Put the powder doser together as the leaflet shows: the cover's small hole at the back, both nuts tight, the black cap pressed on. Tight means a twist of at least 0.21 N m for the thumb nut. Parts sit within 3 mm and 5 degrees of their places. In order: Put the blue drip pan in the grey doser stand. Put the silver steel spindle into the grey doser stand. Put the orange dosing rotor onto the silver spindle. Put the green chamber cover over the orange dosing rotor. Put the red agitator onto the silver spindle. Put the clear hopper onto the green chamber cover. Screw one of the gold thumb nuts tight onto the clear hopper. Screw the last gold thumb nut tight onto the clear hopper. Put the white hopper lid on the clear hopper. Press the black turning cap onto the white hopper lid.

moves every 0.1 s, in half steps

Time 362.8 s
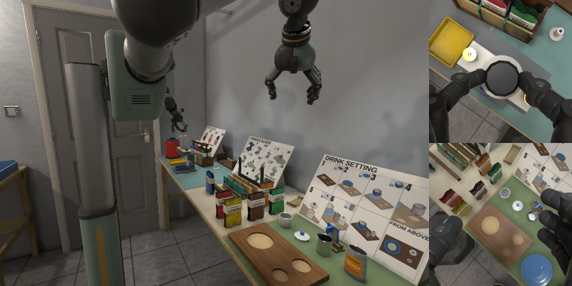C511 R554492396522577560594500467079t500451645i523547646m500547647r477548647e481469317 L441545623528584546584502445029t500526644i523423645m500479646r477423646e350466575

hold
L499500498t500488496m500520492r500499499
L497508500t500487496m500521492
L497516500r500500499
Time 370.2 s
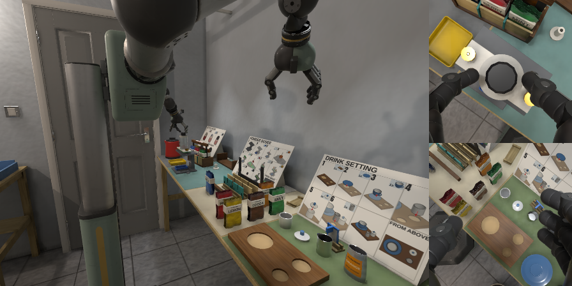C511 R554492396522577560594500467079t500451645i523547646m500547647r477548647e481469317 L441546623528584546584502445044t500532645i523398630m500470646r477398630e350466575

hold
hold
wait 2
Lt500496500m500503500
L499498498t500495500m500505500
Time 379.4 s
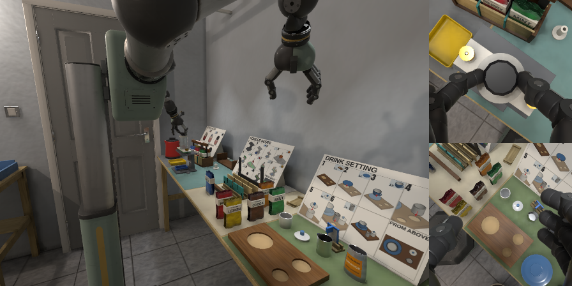C511 R554492396522577560594500467079t500451645i523547646m500547647r477548647e481469317 L441551623528584546584502445030t500525645i523421645m500477646r477422645e351466575

L498500497t500501500m500499500
L496496495
L493474490t500501500m500500499
L486448481t500501500m500500499
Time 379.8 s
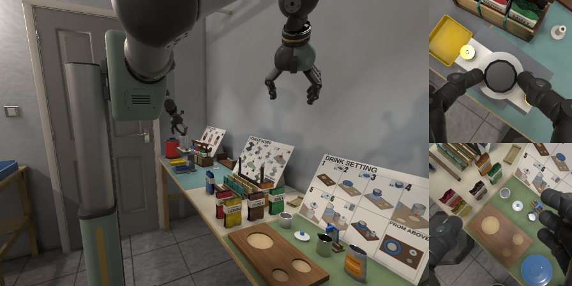C511 R554492396522577560594500467079t500451645i523547646m500547647r477548647e481469317 L440547622528584546584502445033t500526645i523420644m500475646r477422645e350466575

L474432462t500505500i500499500m500496500r500498500e467502475
L463426443t500508500i500490494m500492501r500489495
L456424430t500511500i500484490m500489501r500486492
Re503500500 L454426427i500484490m500491500r500484490e458476454
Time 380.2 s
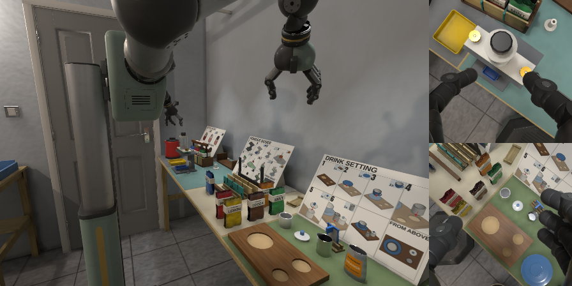C511 R553492396522577560594500467079t500451645i523547646m500547647r477548647e481469317 L433531609529584546584502445050t500534645i523408637m500467647r477411639e341466567

L462442441i500488491r500487491e469454461
L472458459i500493494r500490493e477460469
L487480480i500496496r500494495
L495494494i500497498r500496497
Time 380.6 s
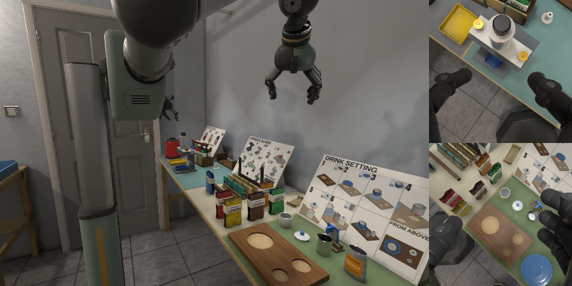C511 R554492396522577560594500467079t500451645i523547646m500547647r477548647e482469317 L428523601528584546584502445057t500538645i523399630m500463647r477399631e336459560

hold
hold
hold
Lr500499499
hold
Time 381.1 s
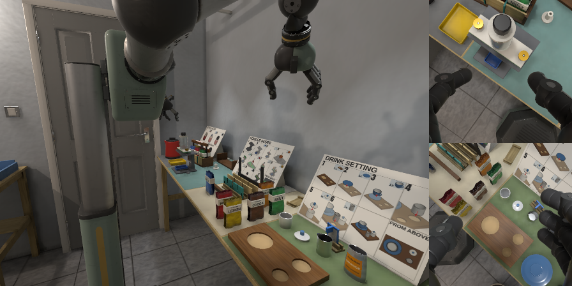C511 R554492396522577560594500467079t500451645i523547646m500547647r477548647e482469317 L428523602528584546584502445057t500538645i523398629m500463647r477399630e336459560

hold
Lr500498498
hold
hold
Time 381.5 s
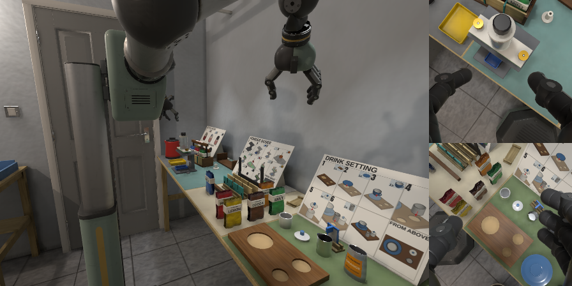C511 R554492396522577560594500467079t500451645i523547646m500547647r477548647e482469317 L428523602528584546584502445057t500538645i523398630m500463647r477399631e336459560

hold
hold
hold
hold
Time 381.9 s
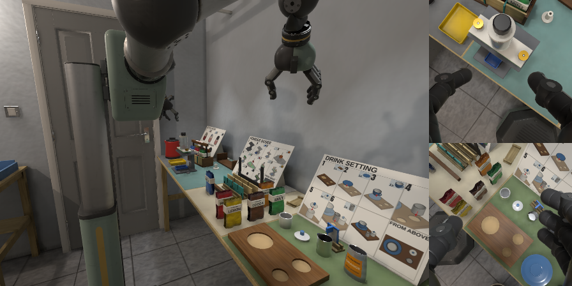C511 R554492396522577560594500467079t500451645i523547646m500547647r477548647e482469317 L428523602528584546584502445057t500538645i523398630m500463647r477399631e336459560

done
